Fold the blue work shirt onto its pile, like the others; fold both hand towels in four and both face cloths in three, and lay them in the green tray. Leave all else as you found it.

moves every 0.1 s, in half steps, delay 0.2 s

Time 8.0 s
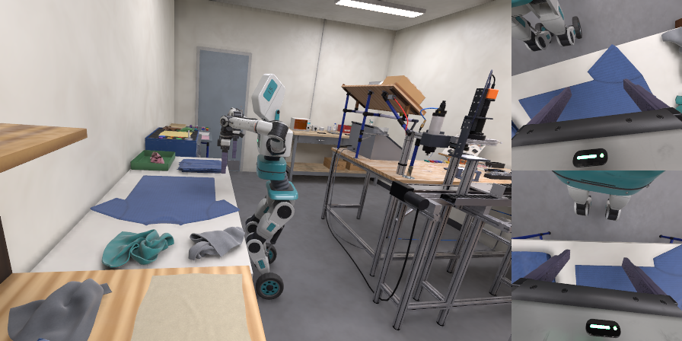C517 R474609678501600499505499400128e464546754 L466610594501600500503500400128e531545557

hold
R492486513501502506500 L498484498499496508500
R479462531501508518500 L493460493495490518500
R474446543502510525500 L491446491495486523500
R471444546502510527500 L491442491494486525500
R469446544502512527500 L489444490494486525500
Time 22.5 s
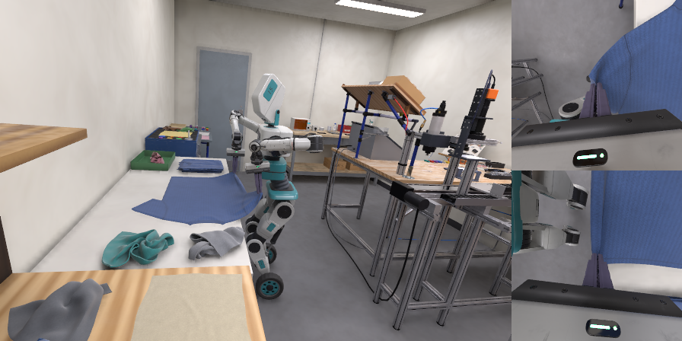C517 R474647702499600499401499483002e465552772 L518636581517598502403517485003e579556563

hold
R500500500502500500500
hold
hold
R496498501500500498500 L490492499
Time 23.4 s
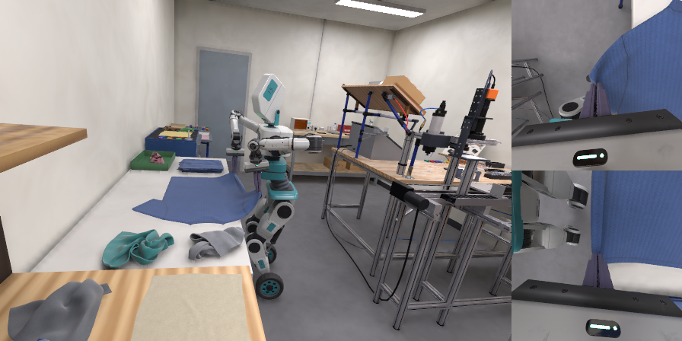C517 R473647702501600500401501483002e465552772 L515634580517598502403517485003e575558560

R482494497501500496500 L454476493
R480496497501500496500 L453482491
R480498497501500494500 L451490491
R480500497501500494500 L449494491498500498500
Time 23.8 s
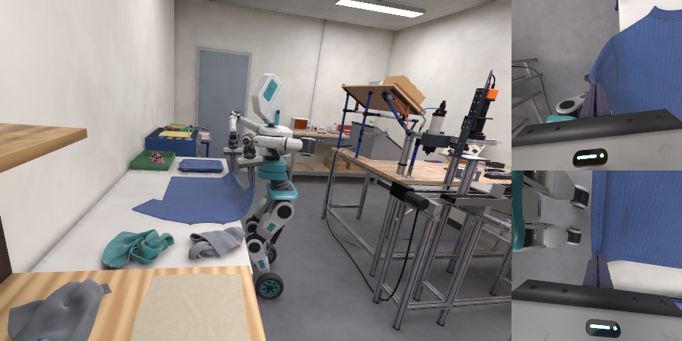C517 R469645701505600501402505483002e465553772 L505628579518598502403518485003e564561555

R478500497501500494500 L449494491499500496500
R478502497501500492500 L449496491501500496500
R478502497501500494500 L449498493501500496500
R480502497501500494500 L451500493501500496500
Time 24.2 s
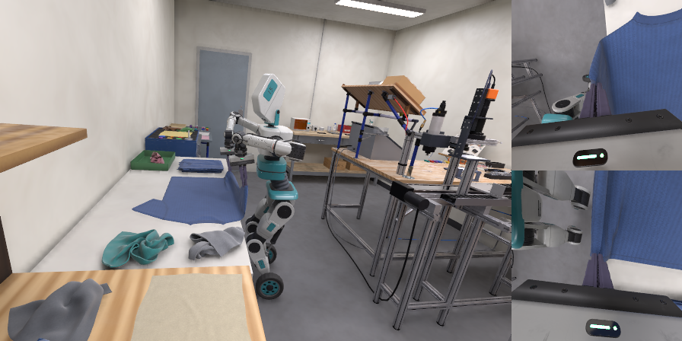C517 R465645701510599501402510483002e464555771 L494626577520598502403520485003e549569550

R480502497501500494500 L453500493501500496500
R484500498501500494500 L462502495
R490500499e500504498 L476502497498500498500e471510502
R494500499e501496494 L484498498e482496501
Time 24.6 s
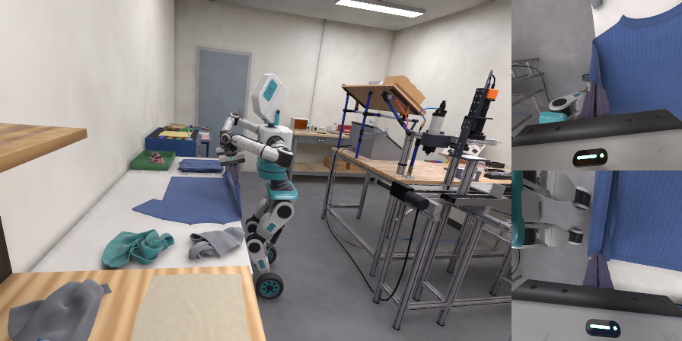C517 R460645700515599502403515483002e463557770 L483626575523597503404523485003e536578549

R494502499500500498500 L482496495e482494501
R492502497 L480500495e482498501
R492502499500500498500e499504496 L482502497500500498500e482496501
R488504498501500496500 L474506496500500498500e471496504
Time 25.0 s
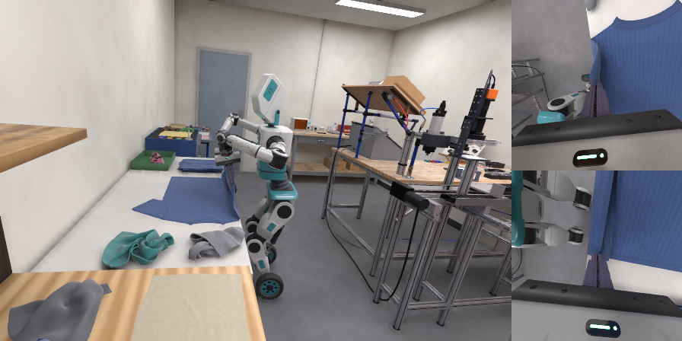C517 R459646700517599502403517483002e462557768 L479626574524597503404524485003e532577550

R484506498501500494500 L458510494500500498500e459502506
R480508497501500494500 L454520493501500496500e454504508
R480510497501500496500 L454526493501500496500e456506508
R482512497501500496500 L457528492e458506510
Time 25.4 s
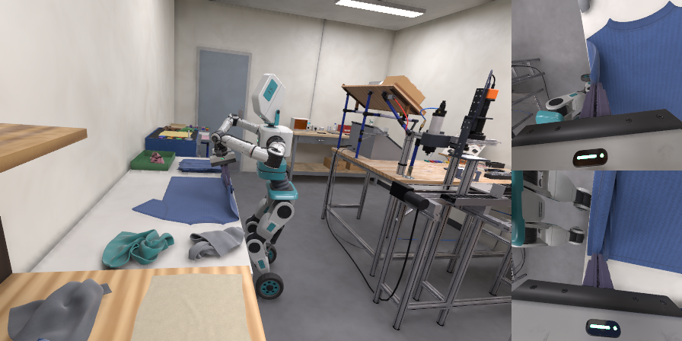C517 R456647699520598503403520484002e461559767 L472628573527596503405527485003e524577551

R484514498503500494500 L461530492498500498500e462506511
R484512498503500494500 L461532492498500498500
R484512498501500496500 L462534495500500498500
R486514498499500496500 L462536495500500498500
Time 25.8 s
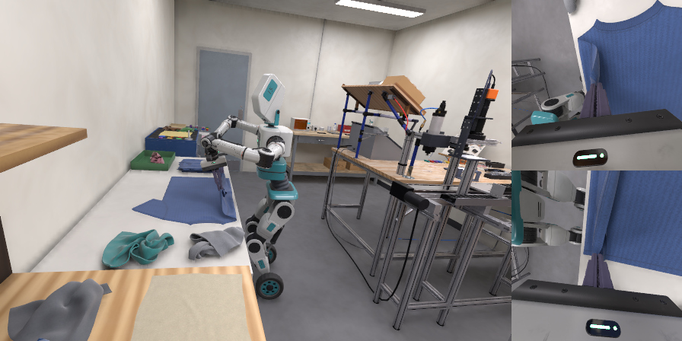C517 R452649699524597504404525484002e460563763 L463634572530595503406530485003e515579554

R486514498501500494500 L462536495500500498500
R486514498 L465536493
R486514498501500496500 L467538493500500498500
R488514498501500496500 L468540495
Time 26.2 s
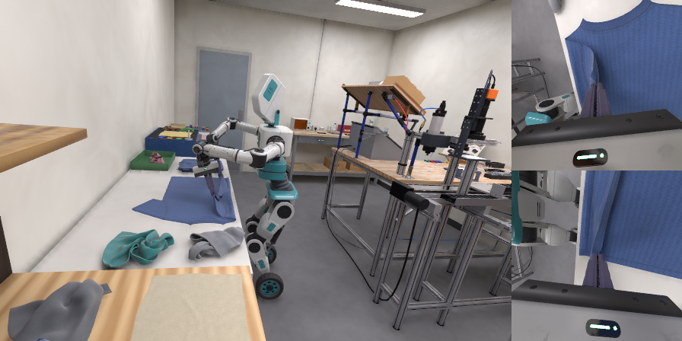C517 R449652698528596504405529484002e459566761 L454642570532595504406532485003e507581557

R488516498501500496500 L470542496
R490518499501500496500 L472544496498502500500
R490516499501500496500 L474544496
R492514499 L480536497500500498500
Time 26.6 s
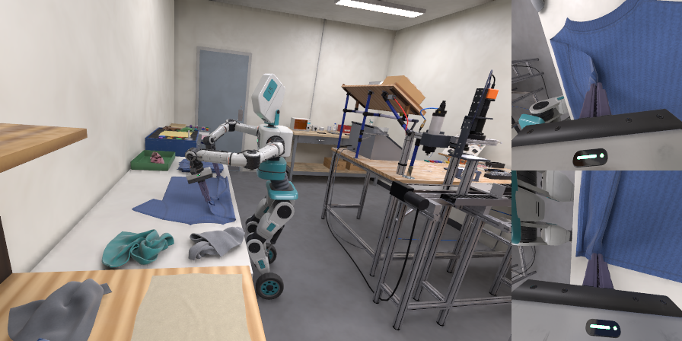C517 R446656698531595505406531484002e458569758 L448651569533594504407533485003e500585561

R494510499500500498500 L486526496
L494514497
L498504500
hold
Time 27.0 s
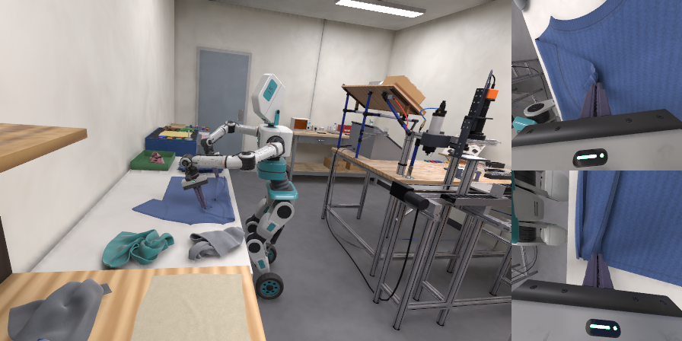C517 R445658697533594505407534484002e458572756 L444659568534594504407535486003e496587564

hold
hold
R496500499 L496500499
R490500499 L494500499
R486500498 L492500499
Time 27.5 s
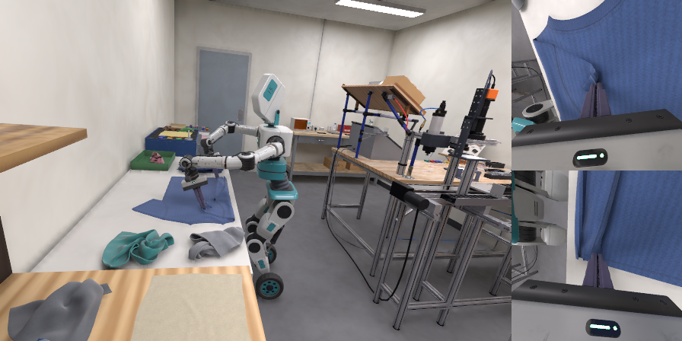C517 R444658697533594505407533484002e458572756 L444659568534594504407534486003e496587564

R484500498 L490500499
R482500499 L488500498
R482500497 L490498499
R486500498 L492498499
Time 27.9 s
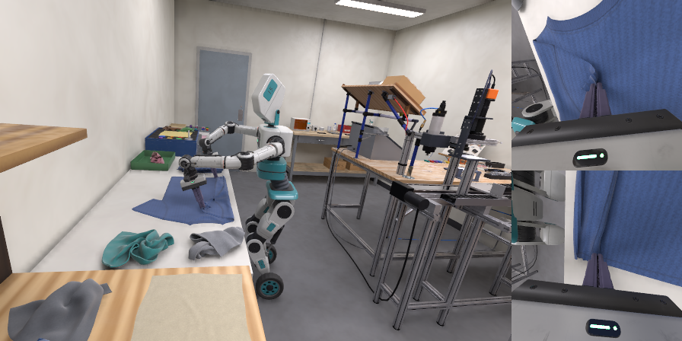C517 R441658697533594505407534484002e457573754 L442659568534594504407534486003e493587566

R490500499 L494500497
hold
hold
hold
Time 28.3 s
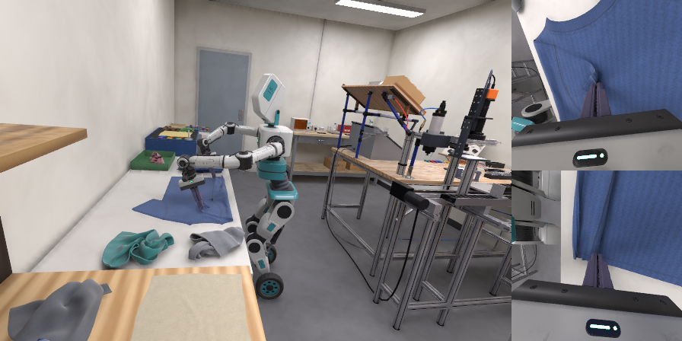C517 R439658697533594505407534484002e457573753 L440658568534594504407534486003e492587566

hold
hold
R502490500500500502500
R506478501499500504500 L502498500
R510468501499500506500 L504496503
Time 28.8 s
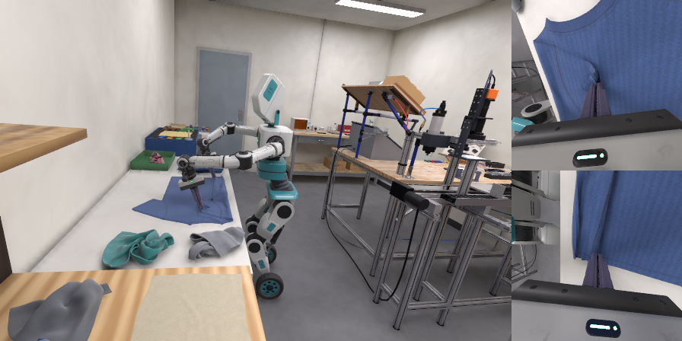C517 R439658697533594505407533484002e457572753 L440658568534594504407534486003e492587566

R514466502499500508500 L504494503
R516464502499500508500 L506494501
R518466503497498508500 L506494499e505492495
R520468503497498508500 L506492501e505490495
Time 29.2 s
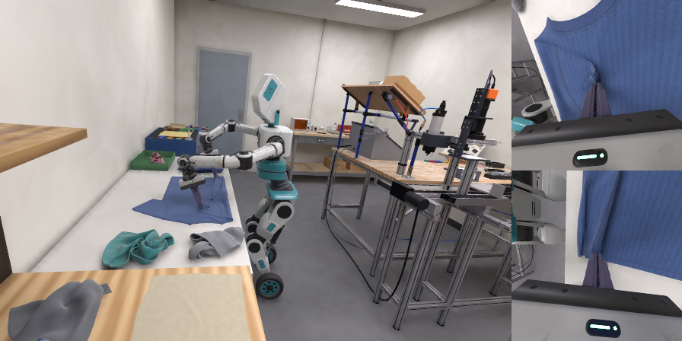C517 R441651697527596504405528484002e458566758 L441657568534594504407534486003e493587566

R524468503499500508500 L504492503
R528470504499500506500 L506492501
R530474504499500506500 L508492501
R532478505499500506500 L506492501
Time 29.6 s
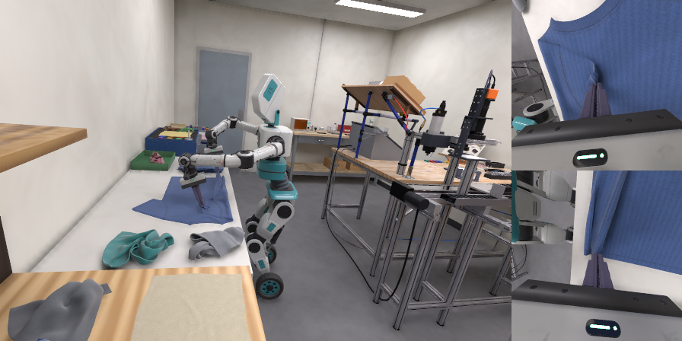C517 R446644698521598503404521483002e461560764 L442656568534594504407534486003e495585564

R532478505499500506500e514472518 L506494501
R533480507499500506500 L506492501
R533484507499500506500 L506492501
R528488504499500504500 L506494501
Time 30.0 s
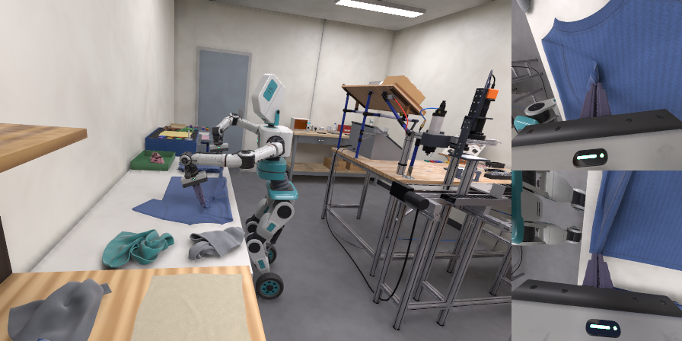C517 R453639699516599502403516483002e464554768 L444654569534594504407534486003e496585563

R518492505 L504496501
R508496503
R502500500500500500500
hold
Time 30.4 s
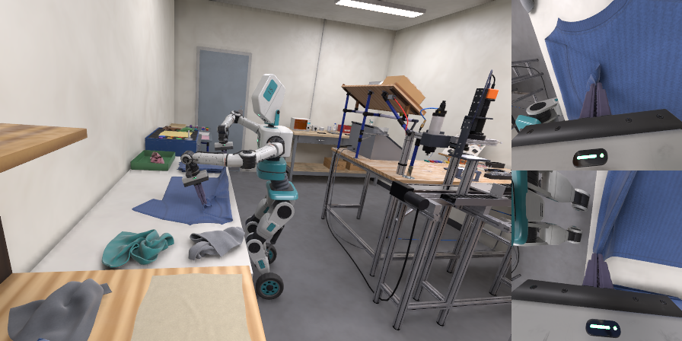C517 R458636700513599501402513483002e465552771 L445653569534594504407534486003e497585563

hold
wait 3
R508504501 L504498501
R518508503 L506496501
R525514506 L510492499
